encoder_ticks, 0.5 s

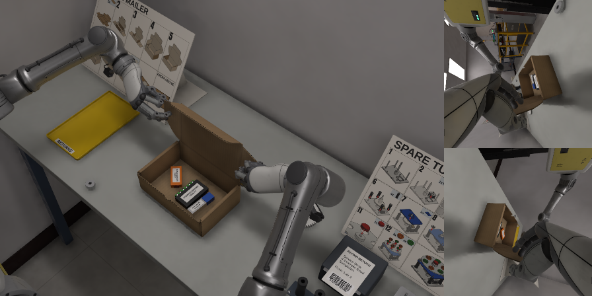R joints 44 32 -6 83 98 -93 -123, 718 -175 169, 54 61 -58, -75 66 0, 26, tips 15 29 134, 25 72 135, 7 72 135, -11 44 72. L joints 51 43 -28 78 115 -79 -129, 725 151 170, 51 -64 -58, 78 62 0, 26, tips 15 -29 134, 26 -72 136, 7 -72 136, -11 -44 71. Torso joints 762. Base. Camera 61 -630 1202, 49 42 -76, 65 -76 0
2544,2416,1977,2988,3164,995,651,26,15,29,134,25,72,135,7,72,135,-11,44,72,2633,2536,1729,2939,3356,1149,578,26,15,-29,134,26,-72,136,7,-72,136,-11,-44,71,762,0,0,2048

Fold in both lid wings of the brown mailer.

2543,2417,1978,2989,3165,994,651,16,16,35,134,25,68,135,7,66,135,-10,43,71,2633,2536,1729,2939,3356,1149,578,15,16,-35,134,26,-66,136,7,-65,136,-11,-44,71,762,0,0,2048
